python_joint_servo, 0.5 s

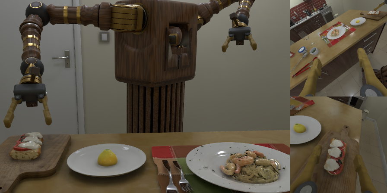R joints 84 141 58 110 -6 4 91, 133 -704 94, 65 -47 -59, -59 -81 -1, 91. L joints 140 47 31 141 -26 10 123, 383 70 275, 37 -79 -49, -92 -37 -9, 100. Torso joints 528. Camera 909 -1105 339, -64 74 -21, 75 66 0
right.servo_j([1.470, 2.462, 1.005, 1.912, -0.100, 0.074, 1.592])
right.gripper.move(0.091)
left.servo_j([2.449, 0.822, 0.542, 2.459, -0.451, 0.169, 2.145])
left.gripper.move(0.100)
torso.move(0.528)

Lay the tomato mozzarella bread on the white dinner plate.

right.servo_j([1.689, 2.378, 0.848, 1.762, -0.144, 0.098, 1.557])
right.gripper.move(0.090)
